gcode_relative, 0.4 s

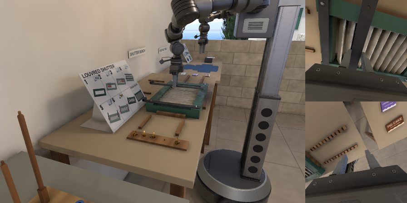R 372 -472 240, 0 0 -100, -29 -96 0, 54. L 433 300 135, 0 0 -100, 0 -100 0, 30. Base. Camera 188 1357 446, 32 -87 -37, -94 -34 0

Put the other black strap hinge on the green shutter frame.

T2 G91 G1 X-3.3 Y-92.4 Z5.8 A0.0 B0.0 C0.0 S0.0
